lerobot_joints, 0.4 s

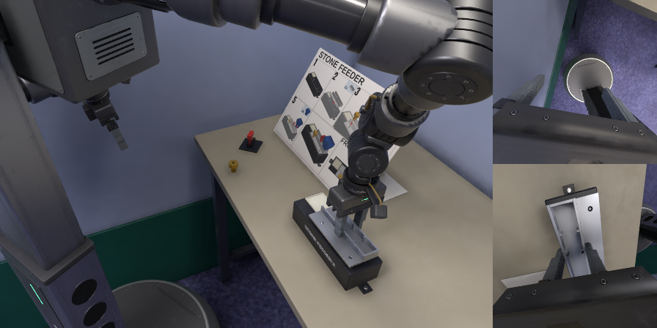R joints 66 71 -121 101 -38 -16 -126, 301 -511 87, -2 0 -100, -87 50 2, 38. L joints -32 -2 -9 134 -48 -93 28, 210 140 126, 18 -8 -98, -43 -90 0, 110. Torso joints 945. Base. Camera -291 -666 739, 62 46 -64, 59 -81 0
{"right_j1.pos": 65.6, "right_j2.pos": 71.3, "right_j3.pos": -120.9, "right_j4.pos": 101.4, "right_j5.pos": -38.4, "right_j6.pos": -16.3, "right_j7.pos": -125.9, "right_grip.pos": 35, "left_j1.pos": -31.5, "left_j2.pos": -1.6, "left_j3.pos": -9.0, "left_j4.pos": 133.9, "left_j5.pos": -48.1, "left_j6.pos": -93.3, "left_j7.pos": 28.4, "left_grip.pos": 100, "t1.pos": 944.5, "forward.pos": 0.0, "left.pos": 0.0, "turn_left.pos": 0.0}

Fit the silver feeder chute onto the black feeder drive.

{"right_j1.pos": 64.1, "right_j2.pos": 70.3, "right_j3.pos": -121.0, "right_j4.pos": 100.0, "right_j5.pos": -36.5, "right_j6.pos": -16.2, "right_j7.pos": -126.5, "right_grip.pos": 26, "left_j1.pos": -31.5, "left_j2.pos": -1.6, "left_j3.pos": -9.0, "left_j4.pos": 133.9, "left_j5.pos": -48.0, "left_j6.pos": -93.2, "left_j7.pos": 28.3, "left_grip.pos": 100, "t1.pos": 944.5, "forward.pos": 0.0, "left.pos": 0.0, "turn_left.pos": 0.0}
